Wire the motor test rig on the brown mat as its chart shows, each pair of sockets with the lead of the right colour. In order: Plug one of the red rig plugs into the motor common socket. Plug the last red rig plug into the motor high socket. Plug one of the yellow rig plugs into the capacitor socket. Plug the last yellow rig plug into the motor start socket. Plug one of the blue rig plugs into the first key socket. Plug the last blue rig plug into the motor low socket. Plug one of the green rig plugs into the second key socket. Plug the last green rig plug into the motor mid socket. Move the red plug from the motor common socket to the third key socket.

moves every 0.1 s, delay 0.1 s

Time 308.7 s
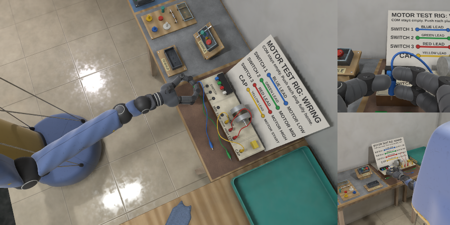C574 R538744350592511539539504408002t500484659i515507660m485511660e368725255

R523511510499500498500e526493516
R516511509e519494514
R507508505e512496509
Re506498504
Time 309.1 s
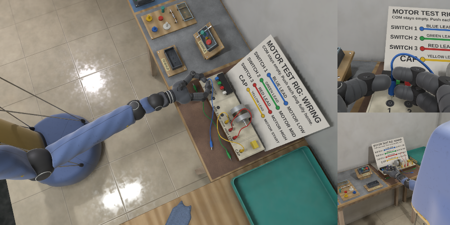C574 R550749355592508539539501408002t500484659i515507660m485511660e380721262

R499499501
hold
hold
hold
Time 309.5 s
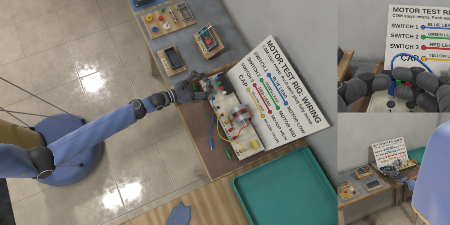C574 R550749355592509539539501408002t500484659i515507660m485511660e381721262

R499499500
hold
R498499500
hold
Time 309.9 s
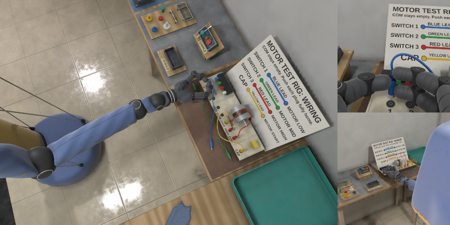C574 R551749355592509539539501408002t500484659i515507660m485511660e381721262

hold
hold
R500501501
R501504502
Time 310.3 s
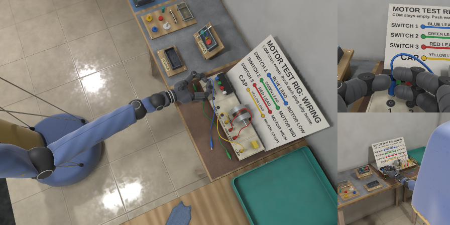C574 R550749355592509539539501408002t500484659i515507660m485511660e380721262

hold
hold
hold
R499498500
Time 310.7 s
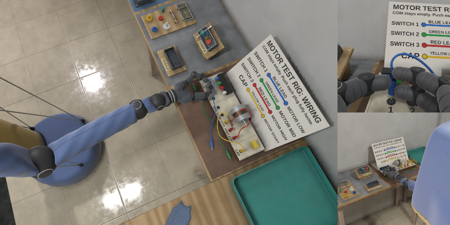C574 R551751355592509539539501408002t500484659i515507660m485511660e381721263

hold
R499501500
R498503500
R498503501499501500500
R499503501
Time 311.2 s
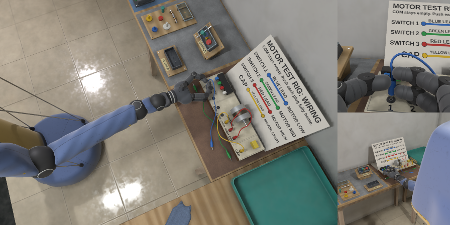C574 R551752355592509539539501408002t500484659i515507660m485511660e381721263

R499502500500500500500
R499500500
hold
hold
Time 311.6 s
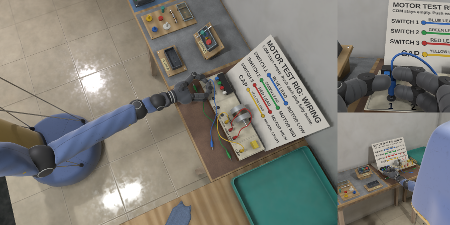C574 R551753355592509538539501408002t500484659i515507660m485511660e381721264

Rt500509495i500492496m500493496
Rt500514492i500489494m500489494
R499502500t500515491i500487493m500488493
R498505500t500516490i500487492m500487493
R498507500
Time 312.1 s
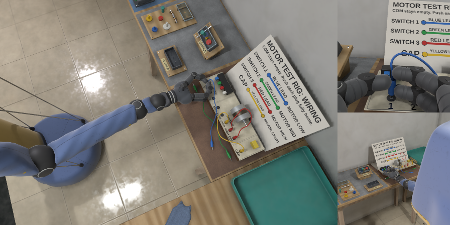C574 R551753355592509538539501408002t500485659i515507661m485511660e381721264

R499508500
R499510500
R498511500
hold
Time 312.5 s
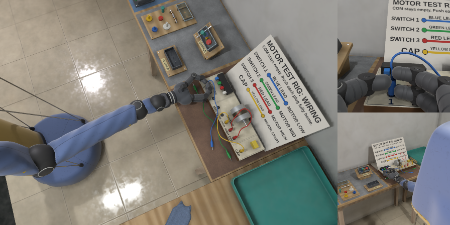C574 R551755355592508538539501408002t500485659i515506660m485511660e382721265

hold
R498504500t500514491i500489493m500489494
R498501500t500506496i500499497m500497497
R498499500t500497499i500510499m500505499
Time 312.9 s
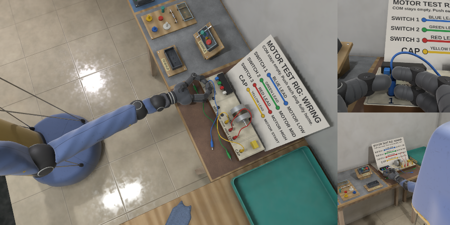C574 R551755355592509538539501408002t500485659i515507660m485511660e381721265

R497497499t500493501i500512500m500509500
R494496498t500492501i500513500m500509500
R490495496t500495500i500507501m500508501
R483494491498500500500t500499499m500503500e489504484
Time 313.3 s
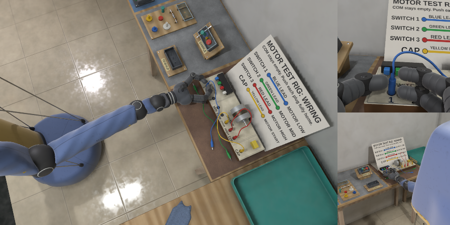C574 R550755355592509538539501408019t500478659i515519660m485520660e379722263

R476492484494499502500m500500501e483505475
R474485472484497506500m500499500e476506468
R474479461474496510500e483502456
R477476453467493512500m500499500
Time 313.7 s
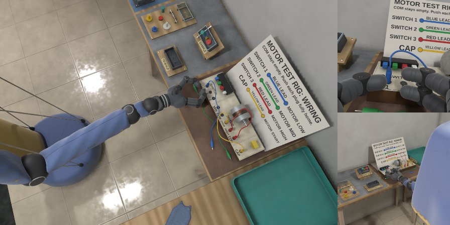C574 R540751345590522538541488410020t500478658i515521660m485521660e370724249

R482478451464491513500
R496487451462489513500
R509497451459487513500
R521503451459484513500e560470470
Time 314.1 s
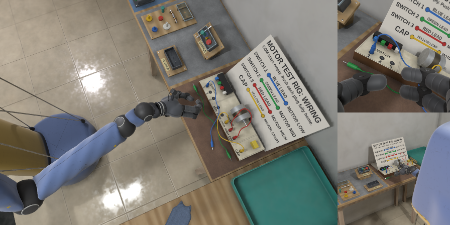C574 R534746324578555529557454432020t500478658i515521660m485520660e382716225

R527506450461481514500
R529507449464479516500e544487523
R526509449468477519500e533498553
R523515456474477522500e538494563
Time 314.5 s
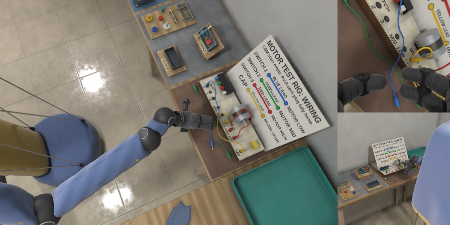C574 R545750302559580510580443482020t500478658i515521660m485520660e400710229

R522520462480478524500e551481559
R515524477488485522500
R507524491494493517500
R500516501497498510500
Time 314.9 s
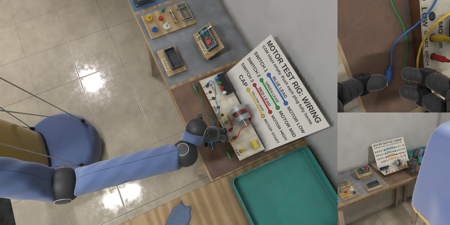C574 R552759288533594502593467516020t500478658i515521660m485520660e414704244

R498504502
hold
R498498501500500501500
hold
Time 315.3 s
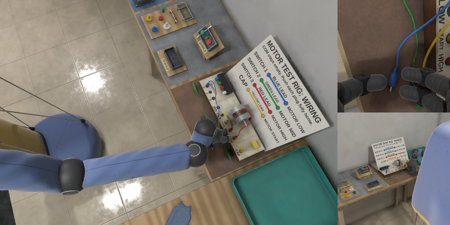C574 R552763288525597501595475518020t500478658i515521660m485520660e419702249

hold
hold
R499498500500501501500
R501501500500501506500
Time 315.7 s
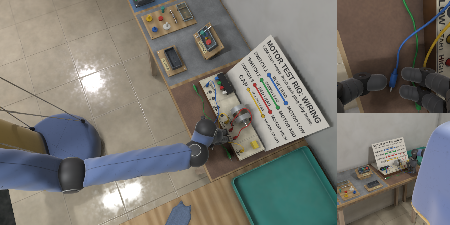C574 R552764288524597501595476518020t500478658i515521660m485520660e419702250

R504504501499502512500
R504506502499502514500
R501507502499501512500
R499507501499501509500
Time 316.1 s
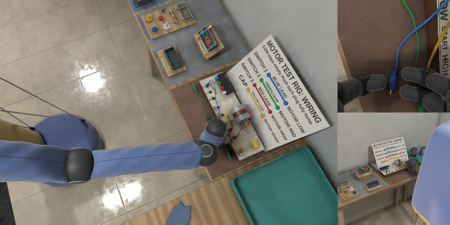C574 R553767288508600501598492516020t500478658i515521660m485520660e431693261

R498505500499501506500
R498502500
hold
R498497501500500500500
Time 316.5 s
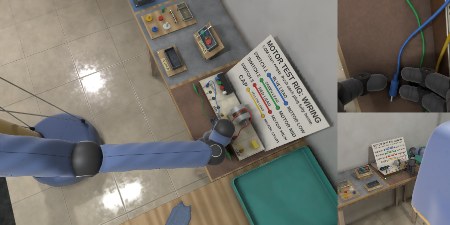C574 R553769288500600500599500515020t500478658i515521660m485520660e434690262

R498498501
R499498501t500504501i500495500m500496500
R500498500m500495500
R500498500t500504500i500495500m500495500
